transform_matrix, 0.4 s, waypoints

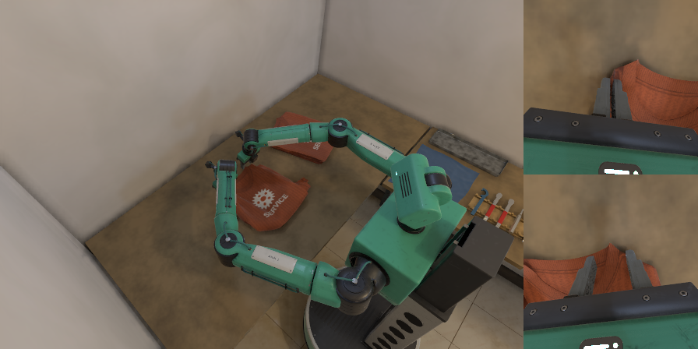R 809 -22 53, 25 0 -97, 2 -100 1, 42. L 788 151 30, 26 0 -97, 1 -100 0, 4. Base. Camera 27 641 1242, 45 -44 -78, -73 -69 -3
right matrix: 0.967 0.015 0.254 0.809 0.016 -1.000 -0.002 -0.022 0.254 0.006 -0.967 0.053; gripper: 0.042
left matrix: 0.966 0.008 0.260 0.788 0.007 -1.000 0.004 0.151 0.260 -0.002 -0.966 0.030; gripper: 0.004
base: 0.000 0.000 0.000

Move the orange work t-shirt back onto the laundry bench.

right matrix: 0.966 0.015 0.257 0.809 0.015 -1.000 0.001 -0.022 0.257 0.003 -0.966 0.018; gripper: 0.045
left matrix: 0.965 0.008 0.261 0.788 0.007 -1.000 0.005 0.151 0.261 -0.003 -0.965 0.030; gripper: 0.000
